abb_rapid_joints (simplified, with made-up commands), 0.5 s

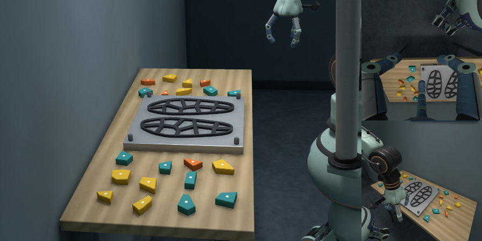R joints 33 -5 119 4 59 -125, 293 -183 257, 0 0 -100, 0 100 0, 80, tips 0 -54 146, 39 23 147, -39 23 147. Torso joints 291. Base. Camera -406 1244 784, 56 -68 -47, -78 -62 -4
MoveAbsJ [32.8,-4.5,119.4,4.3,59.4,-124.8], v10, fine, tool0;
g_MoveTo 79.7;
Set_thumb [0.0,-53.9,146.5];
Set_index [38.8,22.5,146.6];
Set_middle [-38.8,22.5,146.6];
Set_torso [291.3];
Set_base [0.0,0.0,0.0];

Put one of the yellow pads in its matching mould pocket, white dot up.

MoveAbsJ [32.6,-4.4,119.2,4.2,59.5,-124.5], v30, fine, tool0;
g_MoveTo 46.9;
Set_thumb [0.0,-32.4,146.5];
Set_index [25.7,14.2,146.7];
Set_middle [-25.7,14.2,146.7];
Set_base [3.6,3.1,1.7];
